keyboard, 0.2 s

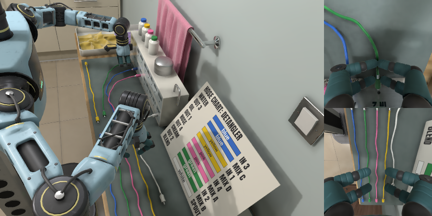R -28 683 481, 0 100 0, 94 0 34, 24, tips 19 -20 109, 19 20 109, -19 20 109, -19 -20 109. L -123 769 1092, 4 100 1, -29 0 96, 0, tips 19 6 110, 19 -8 110, -19 -12 109, -19 12 109. Base. Camera 1590, 7 69 72, 99 -10 0

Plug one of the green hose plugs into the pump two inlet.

L> d3 w3 thumb 0 -1 -1 index 0 1 0
